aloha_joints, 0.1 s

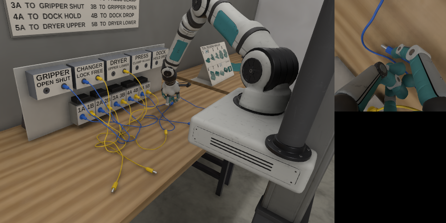R joints 27 59 87 118 -23 136, 618 -382 42, 15 -47 -87, 33 85 -40, 32, tips 0 28 99, 15 -5 147, 16 22 108, -10 13 147, 15 4 119. Torso joints 784. Base. Camera -81 675 593, 51 -74 -45, -80 -60 9
[0.471, 1.038, 1.515, 2.063, -0.409, 2.377, 0.20, 0.000, 0.028, 0.099, 0.015, -0.005, 0.147, 0.016, 0.022, 0.108, -0.010, 0.013, 0.147, 0.015, 0.004, 0.119, 0.784, 0.000, 0.000, 0.000]

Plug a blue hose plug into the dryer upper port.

[0.481, 1.076, 1.480, 2.052, -0.402, 2.380, 0.20, 0.000, 0.028, 0.100, 0.015, -0.005, 0.147, 0.016, 0.022, 0.108, -0.009, 0.013, 0.147, 0.016, 0.006, 0.117, 0.784, 0.000, 0.000, 0.000]
